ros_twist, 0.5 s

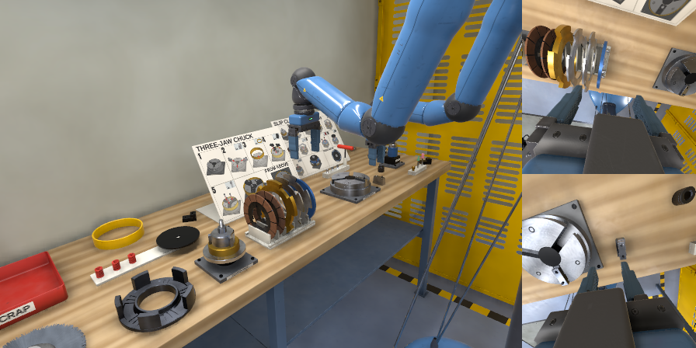R 496 -310 111, 0 1 -100, -12 -99 -1, 44. L 520 113 249, 0 0 -100, 0 -100 0, 94. Base. Camera -146 899 533, 71 -63 -33, -68 -73 -7

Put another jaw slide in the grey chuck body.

right_twist: {linear: {x: 0.001, y: -0.059, z: -0.049}, angular: {x: 0.00, y: 0.01, z: -0.04}}
right_gripper: {position: 0.044}
left_twist: {linear: {x: 0.000, y: 0.000, z: 0.000}, angular: {x: 0.00, y: 0.00, z: 0.00}}
left_gripper: {position: 0.094}
cmd_vel: {linear: {x: 0.000, y: 0.000}, angular: {z: 0.000}}
